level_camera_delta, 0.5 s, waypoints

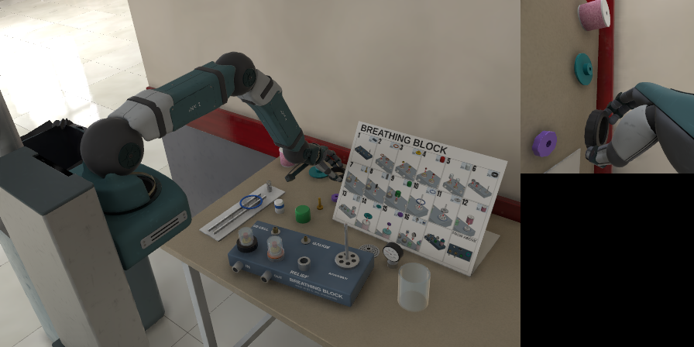R 135 913 1376, 62 78 2, 5 -7 100, 51, tips 15 15 124, 21 82 125, 4 79 125. Base. Camera 996, -6 54 84, 99 12 0

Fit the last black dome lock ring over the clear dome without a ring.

R404457342500507501485t500504500i499495500m501500500
